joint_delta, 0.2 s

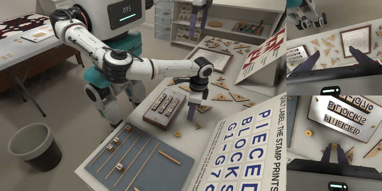R joints 80 9 -96 65 -96 79 -143, 530 -32 805, 0 0 -100, -35 94 0, 23. L joints 105 78 -83 123 -75 106 -132, 339 340 1037, 0 0 -100, 0 100 0, 128. Torso joints 357. Base. Camera 691 -540 1387, -49 56 -67, 77 63 -4

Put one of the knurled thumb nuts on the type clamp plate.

R519508509519511520508492 B500500500
